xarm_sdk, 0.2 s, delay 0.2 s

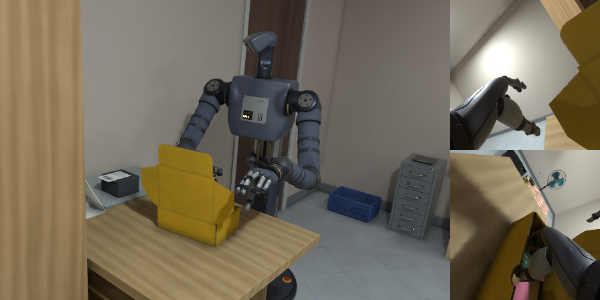R 569 75 29, 29 -4 -96, 13 99 0, 31, tips 15 13 124, 15 73 125, 6 45 63, -10 43 56, -22 42 51. L 742 255 223, 74 -11 -67, -67 -3 -74, 90, tips 15 6 125, 24 -99 126, 7 -99 125, -10 -40 66, -21 -39 59. Base. Camera 1723 668 661, -86 -43 -27, -46 88 7
right.set_servo_cartesian([569.2, 74.7, 29.3, -179.8, 16.9, 172.8])
right.set_gripper_position(274)
right.move_thumb(14.6, 12.9, 124.5)
right.move_index(15.0, 72.9, 125.3)
right.move_middle(6.1, 45.0, 62.7)
right.move_ring(-10.1, 43.2, 55.6)
right.move_little(-22.0, 42.0, 50.7)
left.set_servo_cartesian([741.9, 255.2, 223.3, -132.0, -5.5, -93.3])
left.set_gripper_position(799)
left.move_thumb(15.3, 6.2, 124.6)
left.move_index(23.9, -99.0, 125.7)
left.move_middle(6.7, -99.2, 124.9)
left.move_ring(-9.7, -40.2, 66.4)
left.move_little(-21.4, -39.0, 59.4)
base.move(0.0, 0.0, 0.0)

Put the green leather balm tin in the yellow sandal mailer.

right.set_servo_cartesian([569.4, 74.4, 29.5, -179.9, 16.9, 172.8])
right.set_gripper_position(347)
right.move_thumb(14.7, 5.9, 124.5)
right.move_index(14.7, 81.5, 125.3)
right.move_middle(6.1, 44.5, 64.2)
right.move_ring(-10.2, 42.9, 56.5)
right.move_little(-21.6, 42.0, 50.6)
left.set_servo_cartesian([741.8, 255.0, 223.4, -132.0, -5.6, -93.3])
left.set_gripper_position(796)
left.move_thumb(15.3, 6.1, 124.6)
left.move_middle(6.7, -99.3, 124.9)
left.move_ring(-9.7, -40.5, 66.7)
left.move_little(-20.9, -38.9, 58.6)
base.move(-0.1, -0.1, 0.0)
